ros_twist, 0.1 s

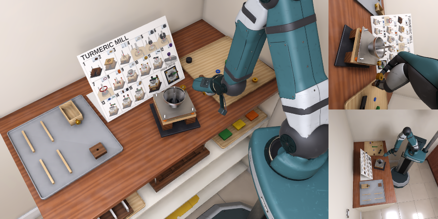R 200 -387 165, -30 -44 -85, 84 -54 -1, 10, tips 16 29 124, 15 64 125, 7 45 63. Base. Camera 430 361 1029, -6 -62 -78, -99 11 -1

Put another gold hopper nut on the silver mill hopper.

twist: {linear: {x: 0.192, y: 0.100, z: -0.002}, angular: {x: 0.00, y: 0.00, z: 0.50}}
gripper: {position: 0.000}
thumb: {thumb_x: 0.000, thumb_y: 0.000, thumb_z: 0.000}
index: {index_x: 0.000, index_y: 0.000, index_z: 0.000}
middle: {middle_x: 0.000, middle_y: 0.000, middle_z: 0.000}
cmd_vel: {linear: {x: 0.000, y: 0.000}, angular: {z: 0.00}}
